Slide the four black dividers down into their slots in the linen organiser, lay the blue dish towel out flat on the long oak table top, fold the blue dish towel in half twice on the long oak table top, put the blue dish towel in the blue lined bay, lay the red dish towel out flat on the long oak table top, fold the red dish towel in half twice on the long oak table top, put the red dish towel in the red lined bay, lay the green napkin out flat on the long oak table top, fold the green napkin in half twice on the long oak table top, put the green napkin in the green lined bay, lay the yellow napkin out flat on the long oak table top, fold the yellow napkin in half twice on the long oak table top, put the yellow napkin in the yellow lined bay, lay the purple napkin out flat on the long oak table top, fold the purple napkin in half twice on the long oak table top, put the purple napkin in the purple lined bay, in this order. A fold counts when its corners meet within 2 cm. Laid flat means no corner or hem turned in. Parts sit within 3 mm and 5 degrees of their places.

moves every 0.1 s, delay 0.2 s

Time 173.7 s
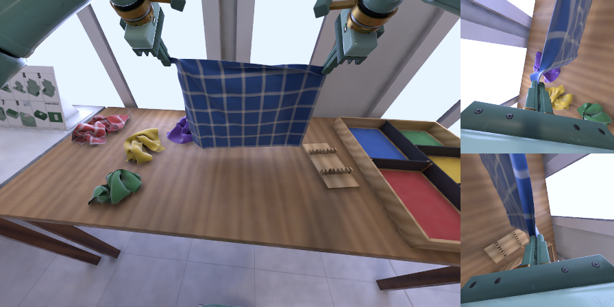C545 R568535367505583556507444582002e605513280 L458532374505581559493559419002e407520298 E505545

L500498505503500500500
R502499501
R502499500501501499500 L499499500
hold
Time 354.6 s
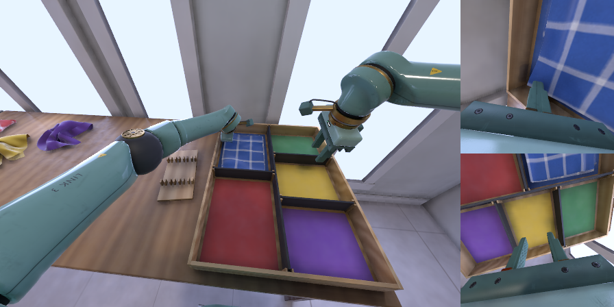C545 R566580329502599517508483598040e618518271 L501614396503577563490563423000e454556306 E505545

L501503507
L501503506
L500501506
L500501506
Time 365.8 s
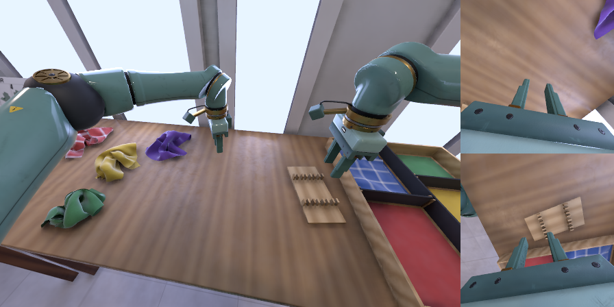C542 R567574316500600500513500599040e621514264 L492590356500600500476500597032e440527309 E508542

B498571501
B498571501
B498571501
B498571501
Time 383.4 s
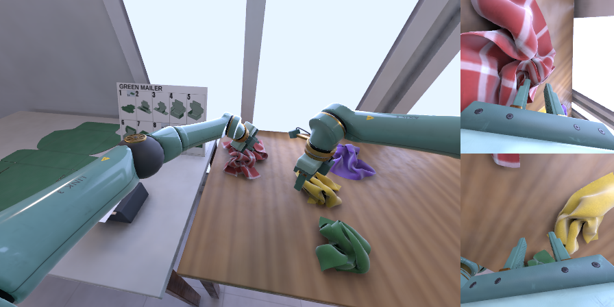C542 R559602325500600499574500567045e611530276 L530611385552575542558434547029e454556309 E508542

L500499499500500500471
hold
L499499500
hold
hold
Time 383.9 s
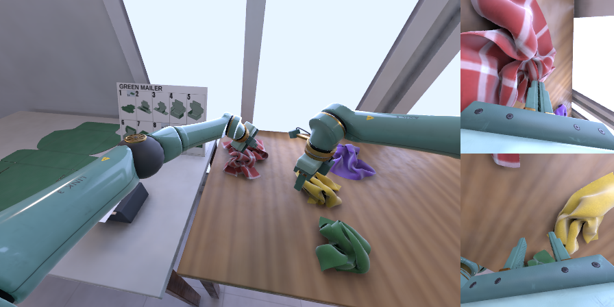C542 R559602325500600499574500567045e611530276 L530611385552575542558434547002e455556309 E508542

hold
L499495498
L498489497
L495481496
L491477495
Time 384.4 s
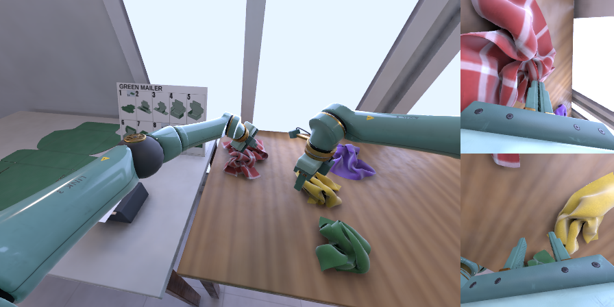C542 R559602325500600499574500567045e610530276 L530611385552575542558434547002e454555309 E508542

L485477495499498501500
L478479496498497502500
L473481498498496502500
L471483499498496502500
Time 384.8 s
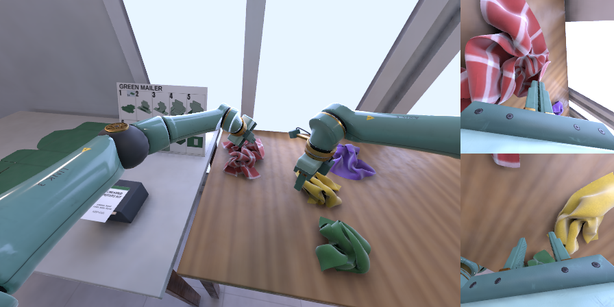C542 R559602325500600499574500567045e611530276 L526602383551575543558434548002e446549311 E508542

L471485498497496502500
L471485498497496503500
L472485499498496503500
L475486499498496502500
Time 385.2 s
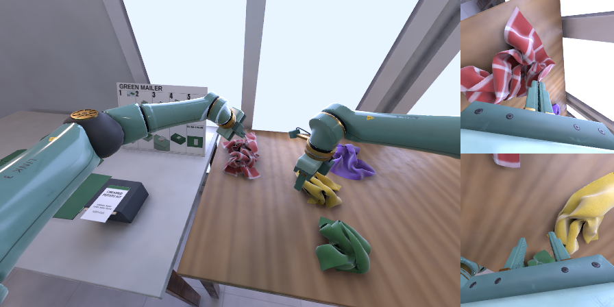C542 R559602325500600499574501567045e611530276 L514594383546578543556437554002e435543311 E508542

L481490499498497502500
L488493499498498501500
L495497499
hold
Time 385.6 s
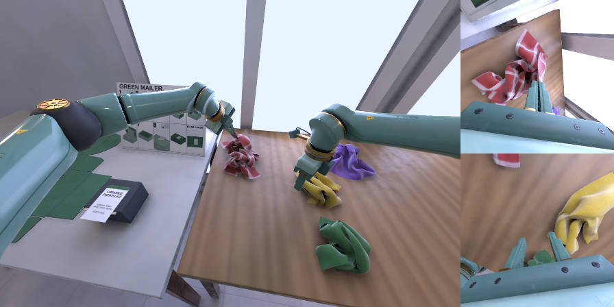C542 R559602325500600499574500567045e611530276 L503589382541580543555441558002e427538310 E508542

hold
hold
R496500503500501500500
R491502508500502500500
R483503515500504500500
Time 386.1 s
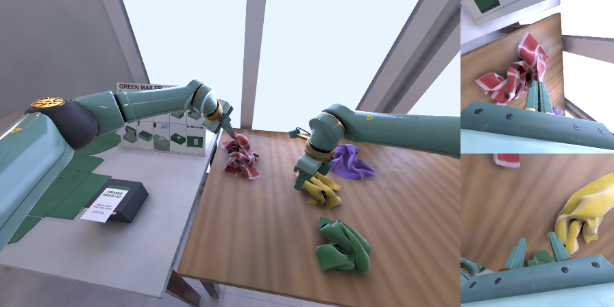C542 R559602325500600499574500567045e611530276 L502588382540581543555441559002e427537310 E508542

R477504521500506500500
R473506524500506500500
R471506525501507500500
R471505526501507500500
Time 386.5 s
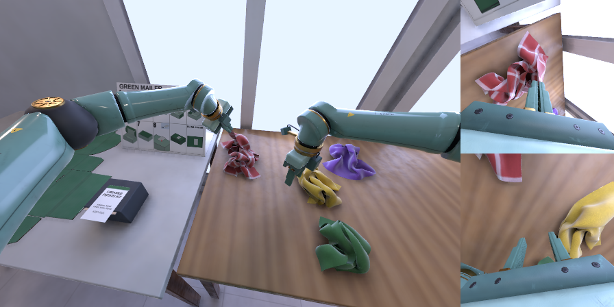C542 R553603331500600499578501563045e603532282 L502588382540581543555441559002e427537310 E508542

R472504526501507500500
R473507525501506500500
R474512522501505500500
R476519518
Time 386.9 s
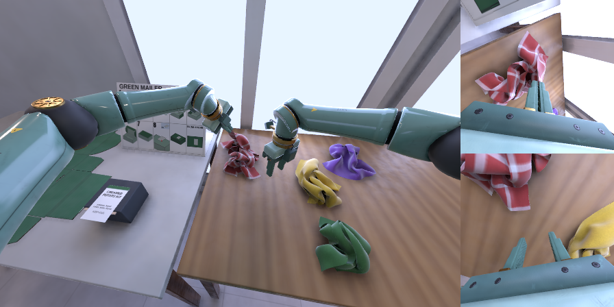C542 R540606343500600499584501554045e587535290 L502588382540581543555441559002e427537310 E508542

R479524515
R485520510
R491513506
R496506502
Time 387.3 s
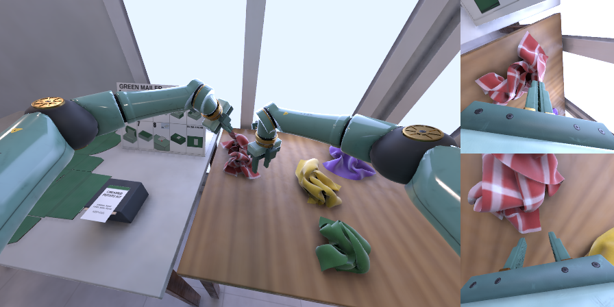C542 R530614351500600499586501550045e571542294 L502588382540581543555441559002e427537310 E508542

R499502500
hold
hold
R500500500500501500503
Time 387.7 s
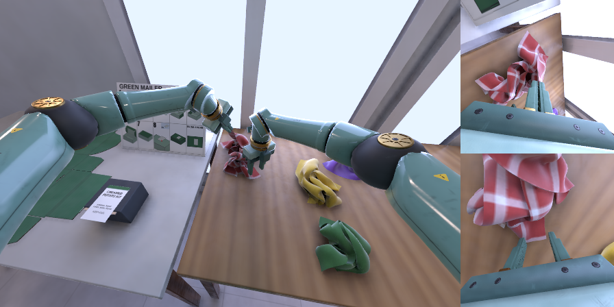C542 R528617353500600499586500551045e567545294 L502588382540581543555441559002e427537310 E508542

R500502500500502500500
R500505500500503501496
R500507501500505501500
R500507501499505501500
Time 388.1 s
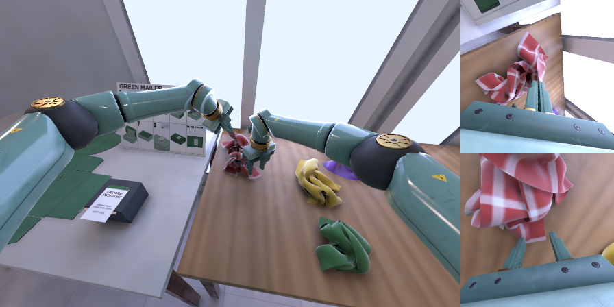C542 R528618353500600499587501549048e567546294 L502588382540581543555441559002e427537310 E508542

R499508501499504501500
R499508500
R500507500
R500505500
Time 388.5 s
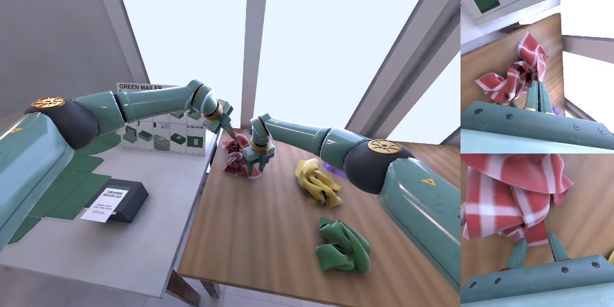C542 R528622354498600498590503543043e565548294 L502588382540581543555441559002e427537310 E508542

R500503499
hold
hold
R501502500500501500500
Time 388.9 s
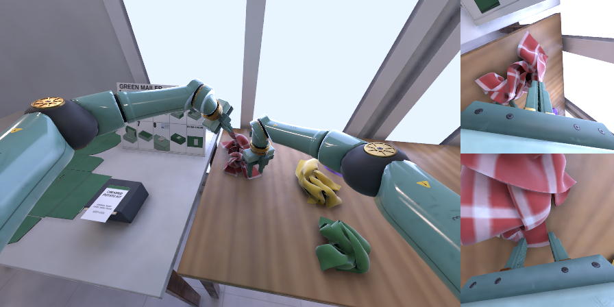C542 R527624354498600498590502543043e564550294 L502588382540581543555441559002e427537310 E508542

hold
R500502499500500500497
hold
hold
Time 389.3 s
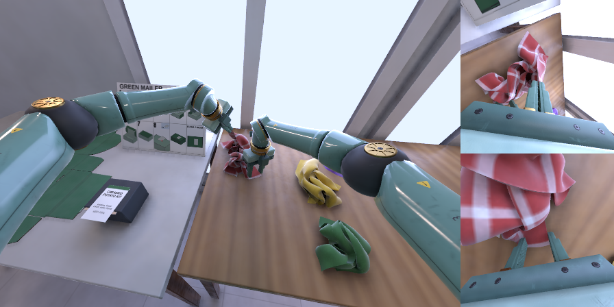C542 R528624354498600499591503542043e564550294 L502588382540581543555441559002e427537310 E508542

R501502499500500500497
hold
R501502500500500500497
hold
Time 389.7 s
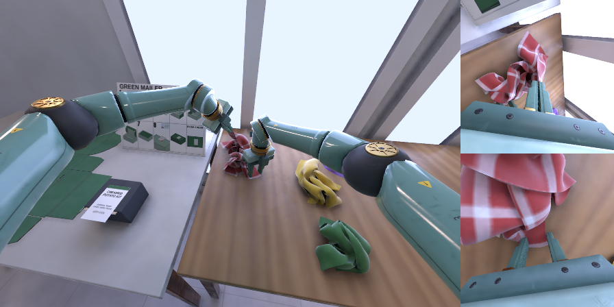C542 R528624354498600499590503542037e565550294 L502588382540581543555441559002e427537310 E508542

R500502499500500500497
hold
R500502499500500500497
hold
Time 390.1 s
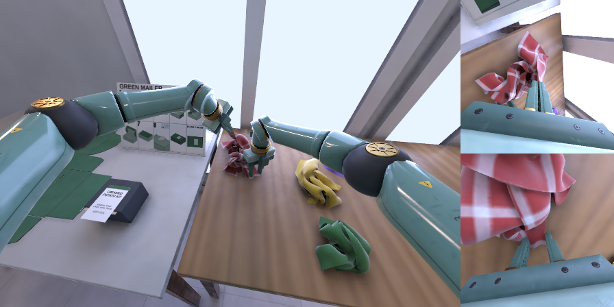C542 R528624354497600499591503542032e565550294 L502588382540581543555441559002e427537310 E508542

R500502499500500499497
hold
R501502499500500500497
hold
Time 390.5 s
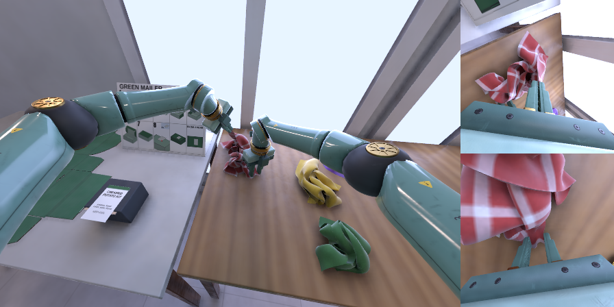C542 R527624354498600499591502542026e565550294 L502588382540581543555441559002e427537310 E508542

R501502500499500500497
hold
R500502499500499499497
hold
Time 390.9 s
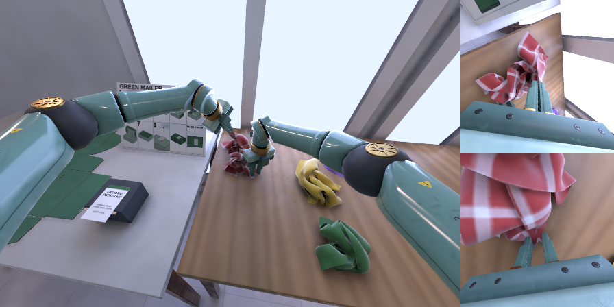C542 R528624354497600498591503542021e565550294 L502588382540581543555441559002e427537310 E508542

R501502500500500500497
hold
R501502499500500499497
hold
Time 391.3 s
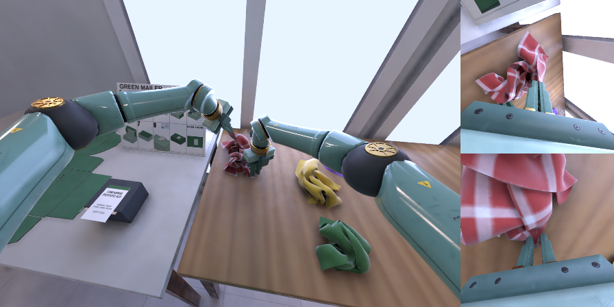C542 R528624354497600498590503543015e565550294 L502588382540581543555441559002e427537310 E508542

R501502500500500500497
hold
R501502499500500500497
hold
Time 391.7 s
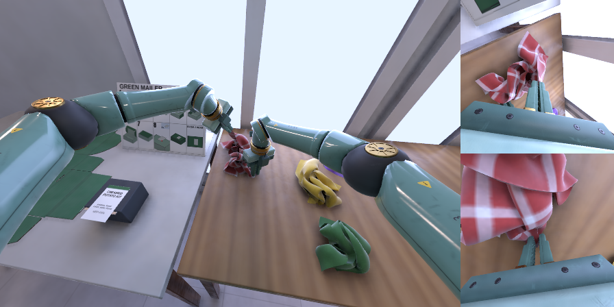C542 R528624354497600498590503543010e565550294 L502588382540581543555441559002e427537310 E508542

hold
R500502499500500499500
hold
hold
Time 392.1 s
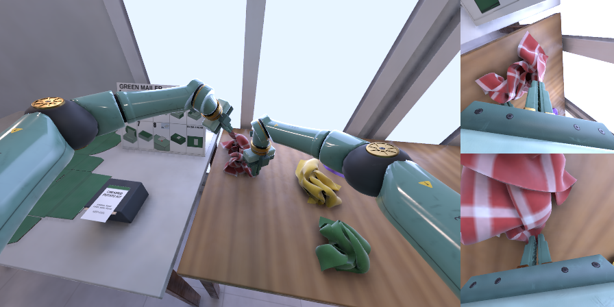C542 R528624354497600499590503543006e565550294 L502588382540581543555441559002e427537310 E508542

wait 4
R501498499 L498495498499499501500
R502494498500498499500 L496490495498497502500
R503486497501496499495 L494482491497495503500
R504479496501495499500 L492475488496494504500
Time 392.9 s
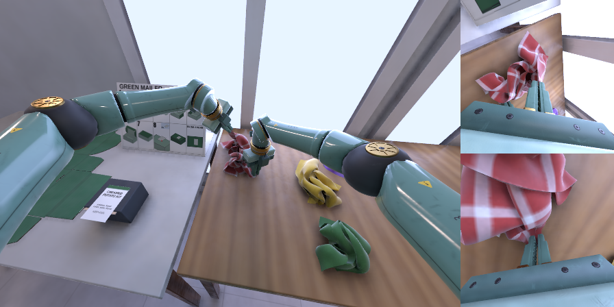C542 R528623354498600498590503543004e565550294 L502588382540581543555442560002e427537310 E508542

R507475495501495499500 L490472486495493504500
R508474494500493499500 L488473484494492504500
R510471493500490499500 L488474482494491503500
R511468492501488498500 L488475481494490503500
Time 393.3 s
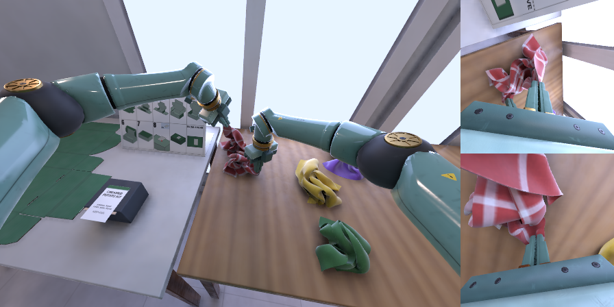C542 R530615352500600500587500549002e570544294 L498578378532585542552448567002e425528309 E508542

R512467491501487498500 L487477479494490503500
R512468491501487499500 L487478478493491503500
R511468491501487499500 L488479478493491503500
R511467491501487498500 L488479477493490503500
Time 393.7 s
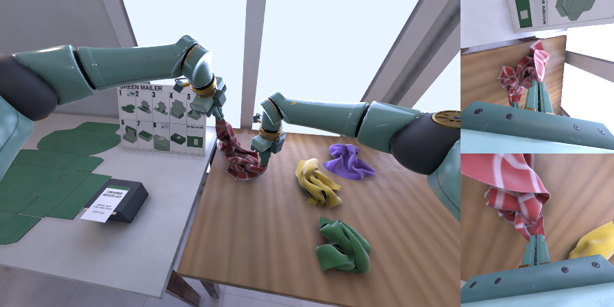C542 R534602349502600502578497563002e578534293 L492567370523590538544456578002e422519306 E508542

R512466491501487498500 L487480477494490503500
R512467491501486499500 L487480477494490503500
R511468491501486499500 L489479478494491503500
R510468492501487498500 L490478480494491503500
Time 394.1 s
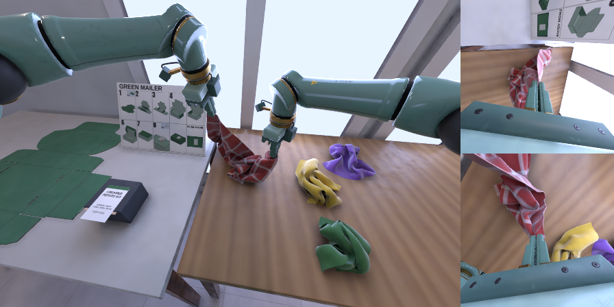C542 R540588346504600505564494577002e585524289 L487558360514594532533465587002e419511302 E508542

R509468492501489498500 L491480483495492502500
R509467491502490499500 L493482485496495501500
R508467491502491499500 L496485488497497501500
R508468491502492499500 L497486490498497501500
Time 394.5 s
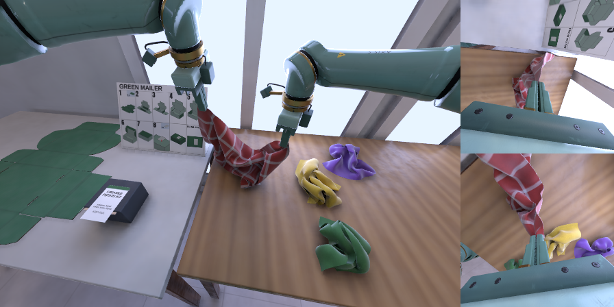C542 R544574342504600508547491588002e590514284 L482549352507596526522473594002e418504299 E508542

R507468491502493499500 L497487491
R507468491502493499500 L498487492499498500500
R507468491503492499500 L498486492498498500500
R507467491503492499500 L499485491498498500500
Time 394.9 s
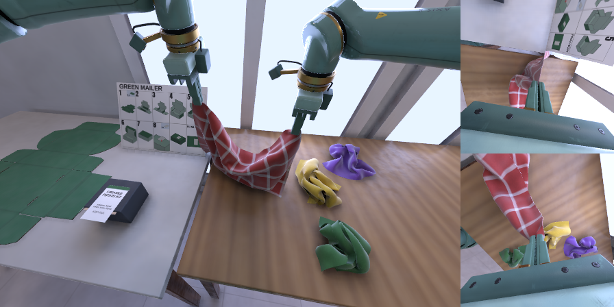C542 R547560338504599512536488592002e595506279 L481543347505597524519476595002e418500296 E508542

R507466490502492499500 L499486491499498500500
R507467490502492499500 L499486492499498501500
R507468491502493499500 L499486493499498501500
R506470491502493499500 L499487493499498500500
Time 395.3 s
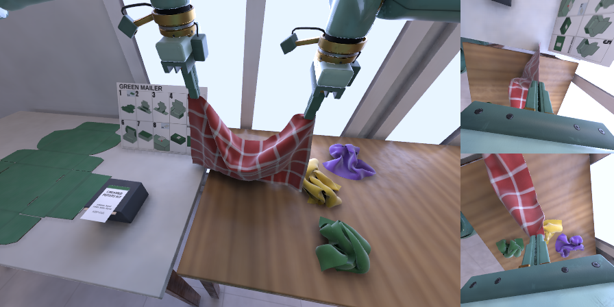C542 R550546335504599516524483596002e597499273 L480537344504597522516478596002e418497294 E508542

R504478492502495499500 L499491494
R503486495501497499500 L499494496499499500500
L500497498
R501498499
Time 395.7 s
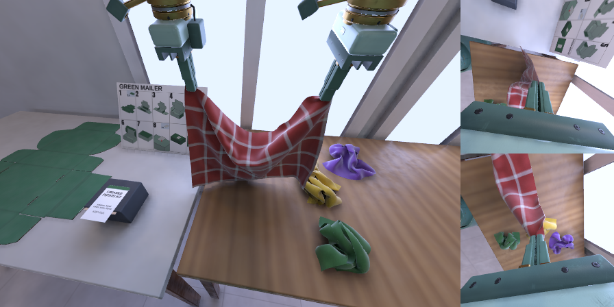C542 R553533331503598520515480597002e599494267 L480532341503598521514479597002e418494292 E508542

hold
hold
hold
hold
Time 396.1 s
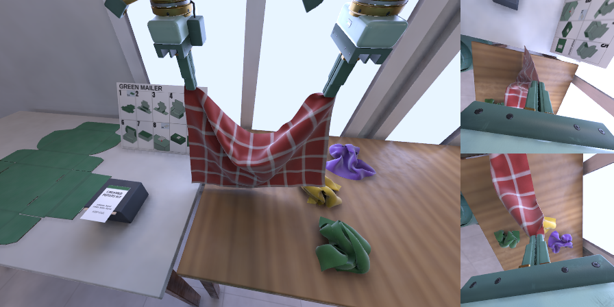C542 R554532331504598520514480597002e599493266 L480532341503598520513480597002e419494292 E508542

R500500500
L499500499
hold
hold
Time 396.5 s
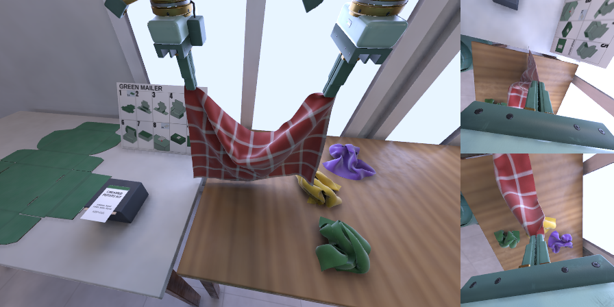C542 R554532331504598520514480597002e599493266 L480532341503598520513480597002e419494292 E508542

hold
hold
hold
hold
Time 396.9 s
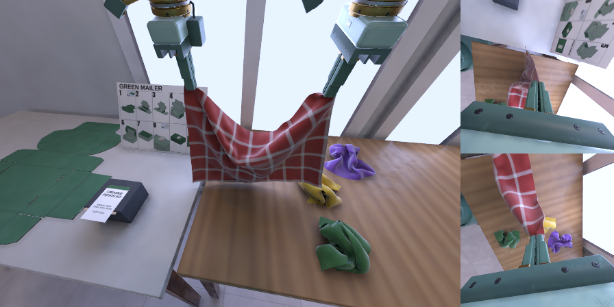C542 R554532331504598520514480597002e599493266 L480532341503598520513480597002e419494292 E508542

hold
hold
R503497498501500500500 L497497499501500500500
R507494496 L493494498
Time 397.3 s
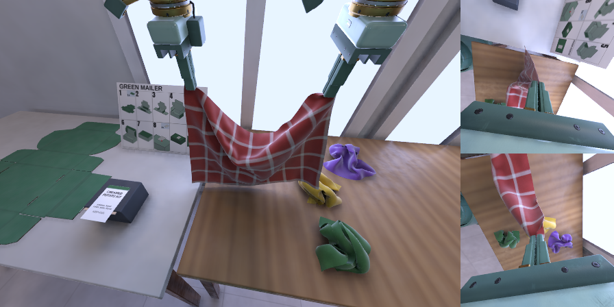C542 R554532331504598520514480597002e599493266 L480532341503598520513480597002e419494292 E508542

R512490493502499500500 L487489497502500500500
R517487491504499499500 L482486496503500499500
R519485491504500499500 L479485496504500499500
R519484491503500499500 L478485496504500500500
